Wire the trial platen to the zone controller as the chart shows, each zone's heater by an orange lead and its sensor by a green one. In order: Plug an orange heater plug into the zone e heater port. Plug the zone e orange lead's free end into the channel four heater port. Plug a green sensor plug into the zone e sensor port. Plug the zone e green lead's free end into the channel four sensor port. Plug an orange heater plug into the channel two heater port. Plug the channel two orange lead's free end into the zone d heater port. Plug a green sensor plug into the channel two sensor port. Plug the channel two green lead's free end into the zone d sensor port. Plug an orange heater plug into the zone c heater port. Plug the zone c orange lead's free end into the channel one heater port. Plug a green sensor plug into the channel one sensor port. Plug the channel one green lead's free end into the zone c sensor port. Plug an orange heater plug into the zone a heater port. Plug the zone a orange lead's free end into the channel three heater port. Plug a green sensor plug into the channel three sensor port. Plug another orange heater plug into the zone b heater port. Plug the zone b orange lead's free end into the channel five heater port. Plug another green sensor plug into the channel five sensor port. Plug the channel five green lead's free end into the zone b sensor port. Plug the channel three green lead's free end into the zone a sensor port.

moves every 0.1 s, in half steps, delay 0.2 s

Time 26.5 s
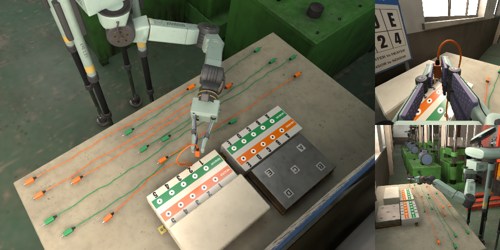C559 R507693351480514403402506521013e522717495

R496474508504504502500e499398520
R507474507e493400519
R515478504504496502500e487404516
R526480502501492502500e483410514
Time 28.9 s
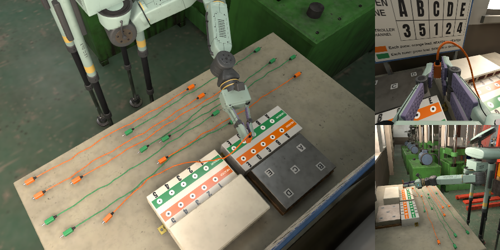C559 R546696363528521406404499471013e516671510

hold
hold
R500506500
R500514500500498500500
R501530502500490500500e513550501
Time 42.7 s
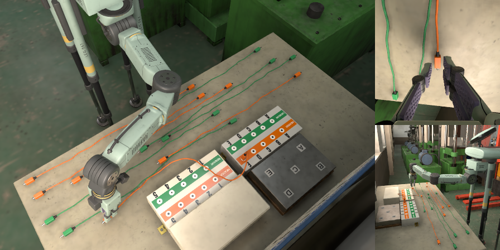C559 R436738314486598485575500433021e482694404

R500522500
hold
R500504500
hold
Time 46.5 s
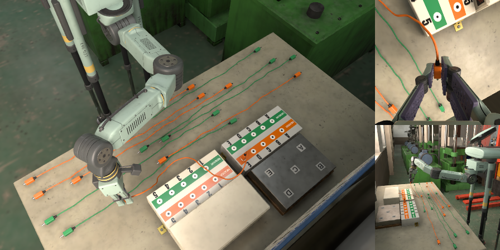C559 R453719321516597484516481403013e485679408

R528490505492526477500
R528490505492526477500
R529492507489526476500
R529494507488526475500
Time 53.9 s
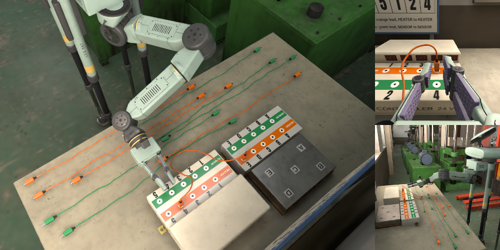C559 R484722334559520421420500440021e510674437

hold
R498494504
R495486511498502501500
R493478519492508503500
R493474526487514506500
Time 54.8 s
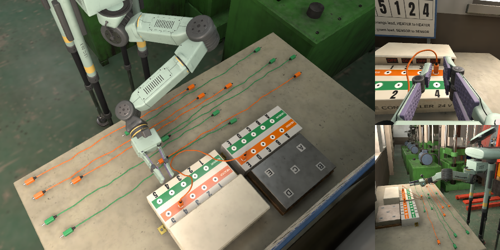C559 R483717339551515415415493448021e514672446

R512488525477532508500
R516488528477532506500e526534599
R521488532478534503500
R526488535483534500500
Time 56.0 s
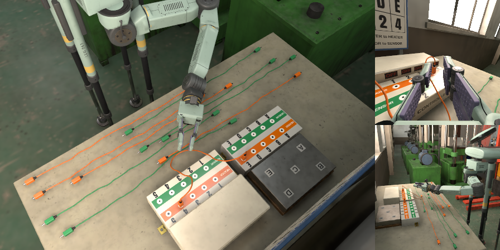C559 R500711363487502401401489513021e519694512

R531506532532512483500e495498513
R530508530533512485500e499482503
R528508527535510484500e501462494
R525508526534510482500e502452489
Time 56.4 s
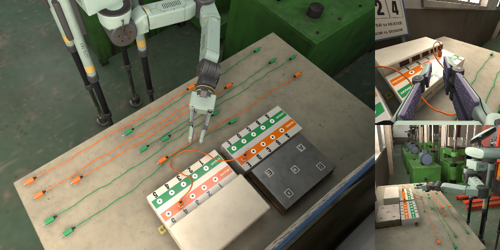C559 R508713370481527406402498519021e517697518

R528508527532512483500e503450486
R532506529533512485500e502446482
R529510529533512485500
R526510528533512485500
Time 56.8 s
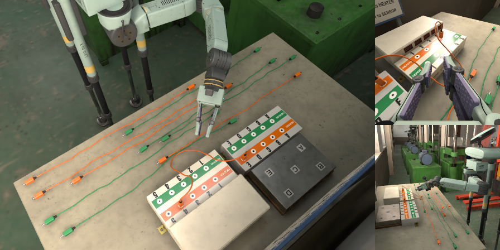C559 R514714376479551417404504527021e517689517

R526508528533512485500
R527508525532512483500
R527510525532514483500
R528512527533514485500
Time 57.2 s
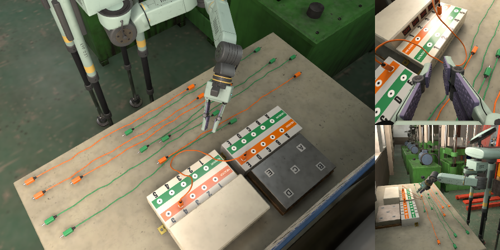C559 R521716382479572433408507537021e517678512

R528512527530514484500
R528510527530516484500
R528510527532518483500
R528512527531518482500e506492459
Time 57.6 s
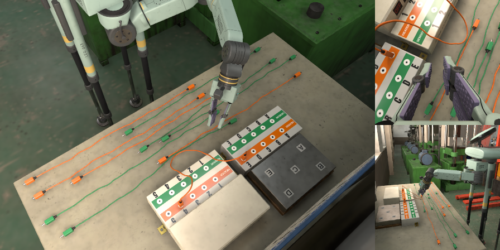C559 R526718388482587454413508549021e517670504

R530512526528518481500e507500464
R531514528529518483500e508506466
R529516529528518481500e508506468
R526518528527520482500
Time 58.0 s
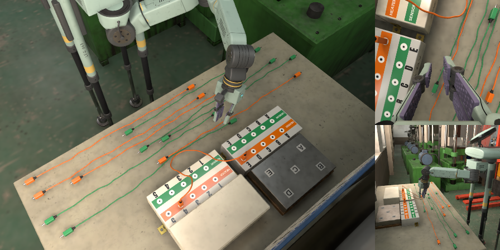C559 R532721394489596476421506561021e518667496

R528520531525522480500
R532524534525522480500
R530530530520518484500
R530534526515514487500
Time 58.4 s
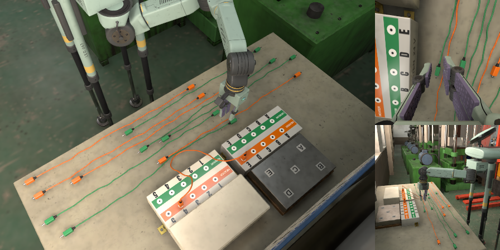C559 R539724400500600496432503573021e519666491

R518530517509508492500
R507524507
hold
R500504500
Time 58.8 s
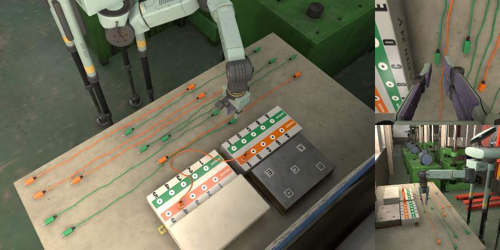C559 R544731406510599507440500580021e519666489

hold
hold
R500506500
R500512500500502500500
R499526498498508501500
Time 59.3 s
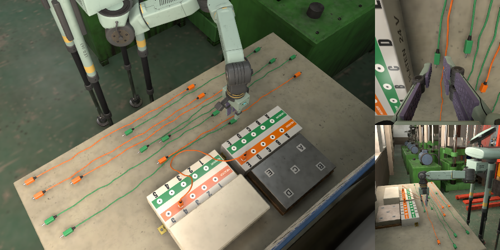C559 R545732406510599507440500580021e519666490

R499540498498512501500
R498546501500510500500
R497542499500506500500
R499532498
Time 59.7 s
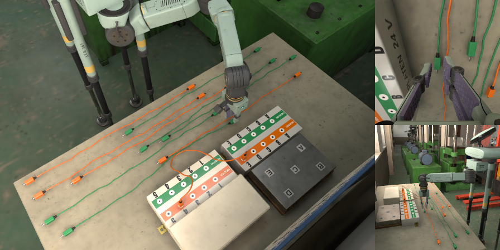C559 R544739406510599506445500583021e520669490

R502522499
hold
R500502500
hold
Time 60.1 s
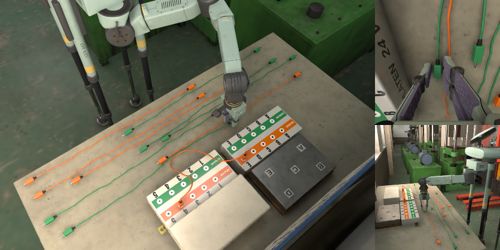C559 R544745406510599506446500584021e521673490

hold
R501502502
hold
R503502501
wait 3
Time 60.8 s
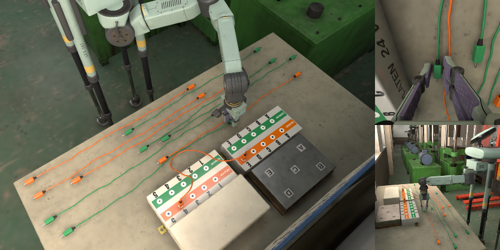C559 R545745406510599506446500584021e521673490

R500502500500500500479
hold
hold
hold
hold
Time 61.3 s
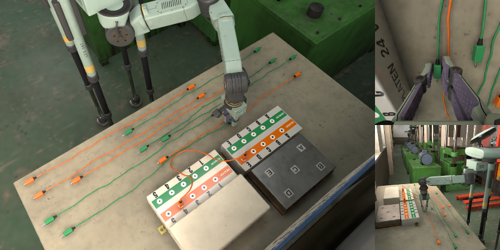C559 R545745406510599506446500584014e521673490

hold
hold
hold
hold
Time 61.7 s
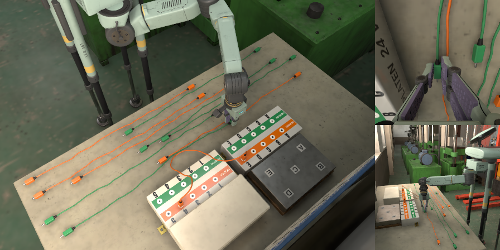C559 R544745406510599506446500584013e521673490

hold
R500492500
R500482500499500503500
R498466501497498509500
R496456501495496518500
R494450499492494527500
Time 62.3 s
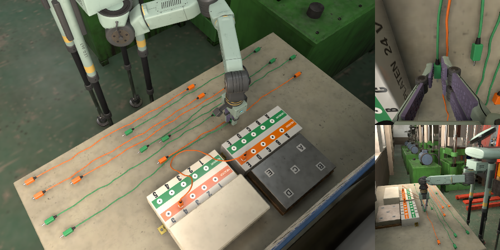C559 R544743406508599506446500584013e521672490

R492456496491494533500
R492460496489492534500
R491464494487492535500
R492468496489490537500
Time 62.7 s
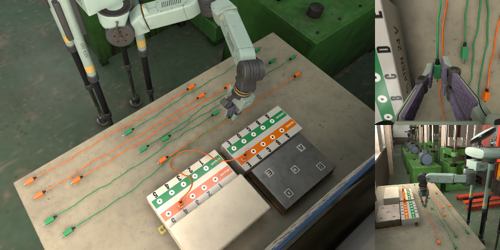C559 R543733405488599499444494582013e521673491

R494472494490490536500
R493476493489490534500
R493476493489488534500
R494476494487488535500
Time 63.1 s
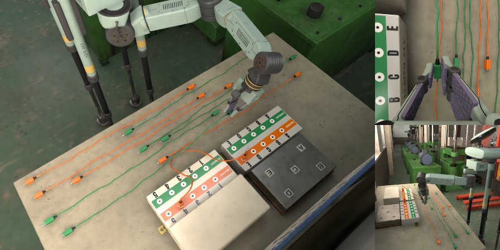C559 R542726404464593490440486579013e522678491

R494474494488488532500
R491476494488486532500
R493476493489486534500
R494478494489486534500
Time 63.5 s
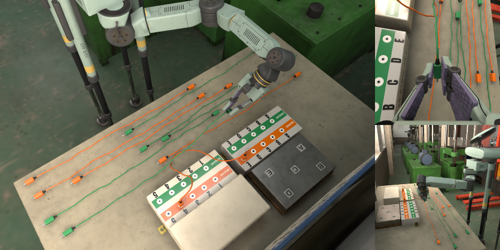C559 R540721403444580478438477575013e523684490

R494480492488484532500
R493480493488482532500
R492480491488482532500
R493480493488482532500
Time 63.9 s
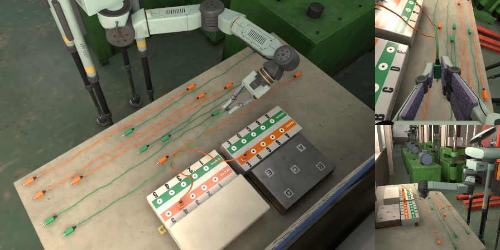C559 R539716401430562465436468570013e524691491

R494480492489482529500
R494480492489480529500
R493480490489478529500e492534534
R496480491487478528500e490534538
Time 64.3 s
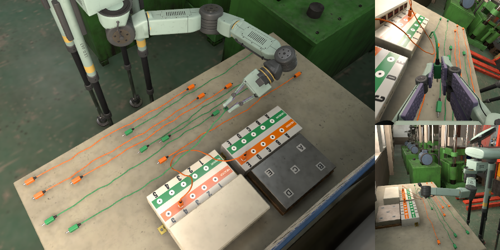C559 R537712400424542450435459564013e524698495

R496480491487476528500
R493482490489476527500
R493480490489474527500
R495482489490472524500
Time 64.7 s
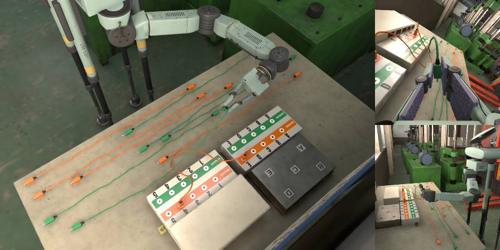C559 R536708397427522435434451557013e522706503

R497484488488470522500
R495484486489470519500
R495486486490468517500
R495488486490466514500
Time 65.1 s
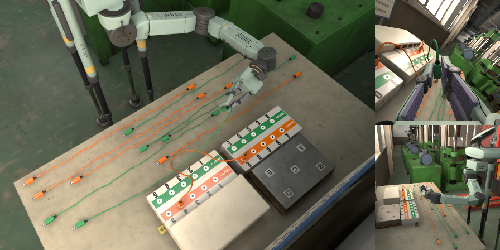C559 R535704395440505420432444547013e517715513

R497492485491464511500
R497494485493464507500e470520542
R499496484493464504500e472512538
R500500483496464501500
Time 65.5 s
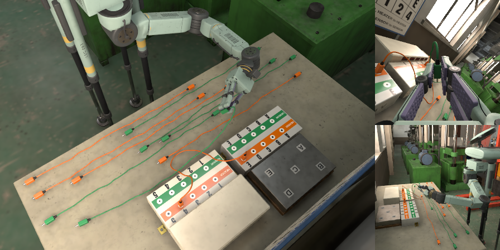C559 R534701391461494408428440534013e511722522

R499504481498462497500
R499506481498462494500
R499506484500464490500
R502510484503464486500
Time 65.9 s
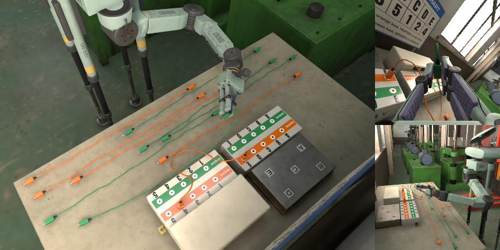C559 R534701388487492401421441515013e506723529

R502512484506466484500
R503514483508468483500
R502514482509468482500
R502516482512470482500
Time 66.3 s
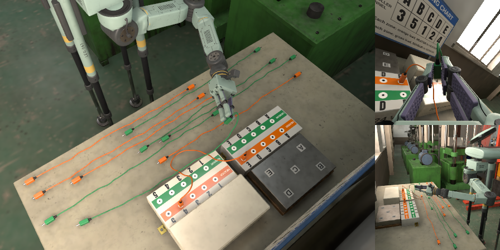C559 R534704384512494401414449493013e506714533

R503518483515472480500
R503520483517474479500
R504522485517474479500
R507524486520474479500
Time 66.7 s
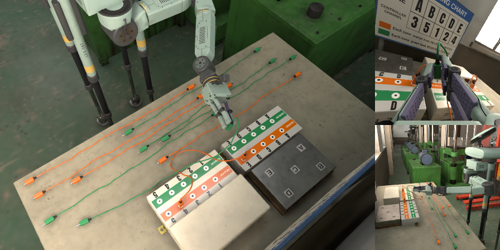C559 R535707380532500405412464470013e511691528

R507526486520476479500
R509532484523478480500e515456429
R510538483523478480500e518484434
R512544485520482484500e520502441
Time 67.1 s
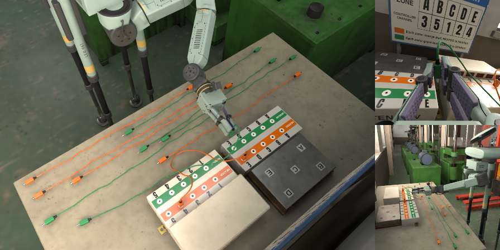C559 R536713377549506413414483451013e515673515

R513546487515486487500e519510449
R510536491508494494500
R508526494503498498500
R506512498
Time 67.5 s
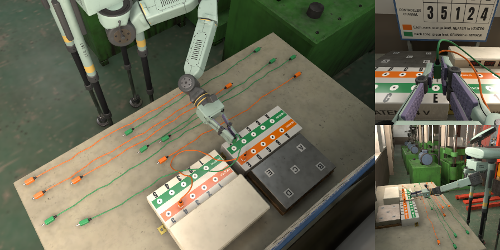C559 R538722374559511420420499440013e519672502

hold
hold
hold
R500504500
R502508499
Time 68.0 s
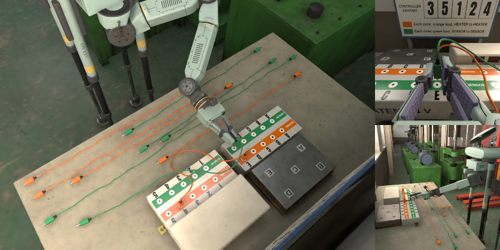C559 R539724374560511420420500440013e520675500

R502510499
R500508500
R500508500
R500508500
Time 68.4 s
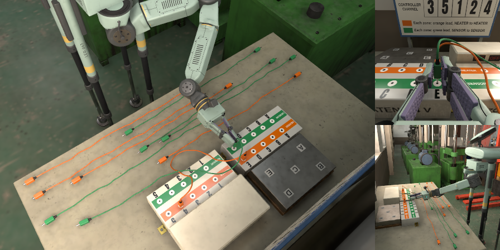C559 R539726374560511420420500440013e520676500

R500508500
R499506498
R499506498
hold
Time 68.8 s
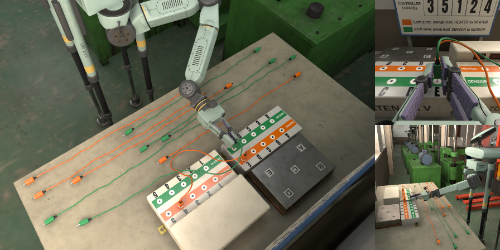C559 R539727374560510420420500440013e521677500

R498504501
hold
hold
R497506502
R497510502502500503500
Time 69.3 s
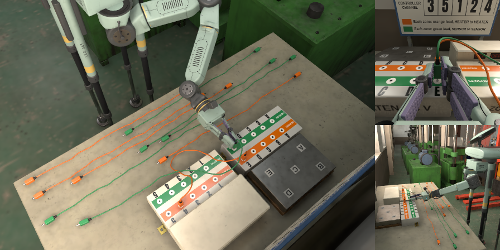C559 R540727374560510420420500440013e521678500

R498512501
R498512501
R497512499
R497514499
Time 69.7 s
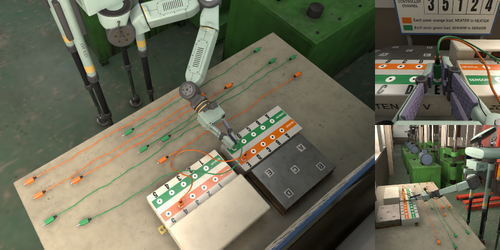C559 R540729374560511421420500440013e521679500

R497516499504502502500
R497518499505502504500
R497520499
R498518501
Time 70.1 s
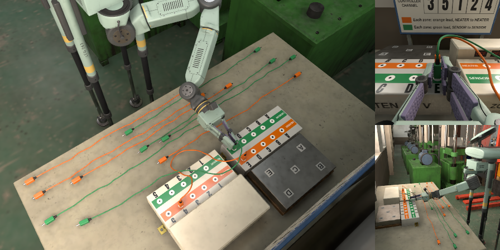C559 R540730373560511420420500440013e521680499

hold
hold
R497512499502500503500
R497506499501500502500
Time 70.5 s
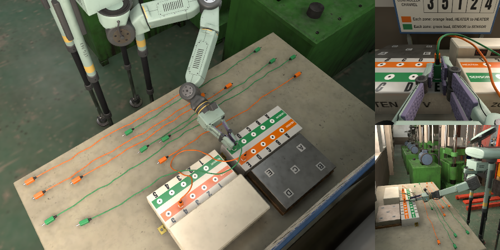C559 R540730374560510420420500440013e521680499

R497500499
R498496501
hold
hold
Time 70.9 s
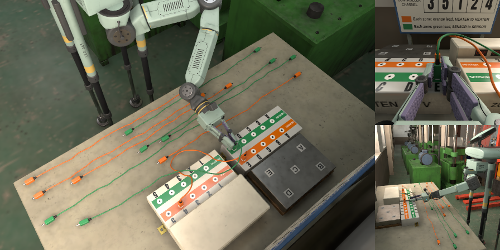C559 R540730374560511421420500440013e521680499

hold
R496498501500500500515
R496498501500500500508
hold
hold
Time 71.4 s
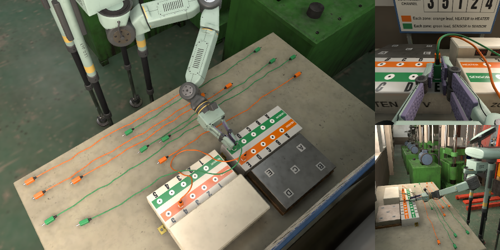C559 R540730374560511421420500440015e521680499

hold
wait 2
R496500505
R490498514
R480492528
